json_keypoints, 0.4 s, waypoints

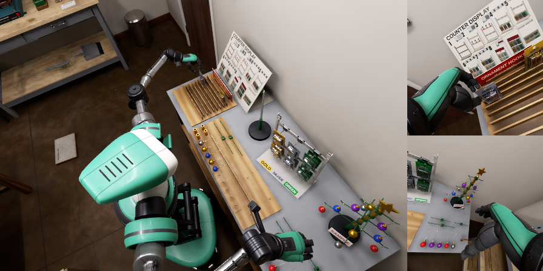R 506 -309 433, 0 0 -100, 100 0 0, 96, tips 15 -12 123, 21 106 124, 4 106 125, -13 107 122, -28 104 102. L 301 790 140, 21 -7 -98, -93 -31 -18, 16, tips 15 -31 124, 23 -63 126, 6 -63 125, -10 -40 66, -22 -39 60. Base. Camera 354 -392 1301, -5 51 -86, 98 -12 -13
{"right": {"points": [505.6, -309.2, 553.5, 447.8, -309.2, 433.4, 563.8, -309.1, 433.6], "thumb": [14.9, -12.0, 123.1], "index": [21.1, 105.6, 124.2], "middle": [3.9, 106.3, 125.3], "ring": [-12.5, 106.7, 121.6], "little": [-28.2, 104.4, 102.2]}, "left": {"points": [275.9, 798.9, 257.4, 284.0, 784.6, 137.1, 318.1, 795.9, 143.6], "thumb": [15.0, -31.2, 124.0], "index": [23.3, -62.8, 125.6], "middle": [6.3, -62.6, 125.3], "ring": [-10.0, -40.3, 66.1], "little": [-21.6, -38.9, 60.0]}, "base": [0.0, 0.0, 0.000]}

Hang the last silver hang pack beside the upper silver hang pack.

{"right": {"points": [505.9, -309.3, 553.3, 448.1, -309.3, 433.3, 564.1, -309.3, 433.4]}, "left": {"points": [290.1, 803.3, 241.1, 298.4, 789.2, 120.9, 332.2, 800.3, 127.3], "thumb": [15.0, -31.0, 124.0], "index": [23.5, -62.8, 126.0], "middle": [7.0, -62.5, 124.9], "ring": [-10.3, -40.4, 66.4], "little": [-21.4, -38.9, 60.1]}}
